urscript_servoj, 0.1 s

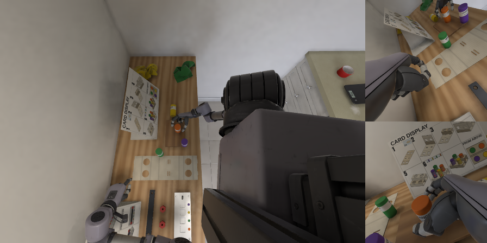R joints -25 20 50 -31 53 100, 238 -330 948, 31 80 -51, 94 -35 1, 66, tips 15 6 125, 24 87 125, 5 87 125, -11 40 65, -27 38 59. L joints 11 0 79 -151 86 97, 442 91 1053, -2 14 -99, -14 98 14, 0, tips 33 -78 95, 26 -110 121, 5 -40 64, -11 -38 59, -27 -36 55. Torso joints 768. Base. Camera 167 -53 1854, 5 -34 -94, -99 -14 0
servoj([-0.4307, 0.3460, 0.8686, -0.5474, 0.9187, 1.7472]) # right
rq_move(79) # right
set_thumb([0.015, 0.006, 0.125]) # right
set_index([0.024, 0.087, 0.125]) # right
set_middle([0.005, 0.087, 0.125]) # right
set_ring([-0.011, 0.040, 0.065]) # right
set_little([-0.027, 0.038, 0.059]) # right
servoj([0.1963, 0.0003, 1.3818, -2.6395, 1.5079, 1.6957]) # left
rq_move(255) # left
set_thumb([0.033, -0.078, 0.095]) # left
set_index([0.026, -0.110, 0.121]) # left
set_middle([0.005, -0.040, 0.064]) # left
set_ring([-0.011, -0.038, 0.059]) # left
set_little([-0.027, -0.036, 0.055]) # left
set_torso([0.768])
set_base([0.000, 0.000, 0.0000])

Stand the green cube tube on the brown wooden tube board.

servoj([-0.4828, 0.3769, 0.9549, -0.5301, 0.8881, 1.7764]) # right
rq_move(71) # right
set_thumb([0.015, 0.004, 0.125]) # right
set_index([0.024, 0.088, 0.125]) # right
set_middle([0.005, 0.089, 0.125]) # right
set_ring([-0.012, 0.041, 0.065]) # right
servoj([0.1954, -0.0010, 1.3819, -2.6402, 1.5073, 1.6957]) # left
set_thumb([0.033, -0.079, 0.095]) # left
set_index([0.026, -0.110, 0.122]) # left
set_ring([-0.012, -0.038, 0.059]) # left
set_base([0.000, 0.000, 0.0003])
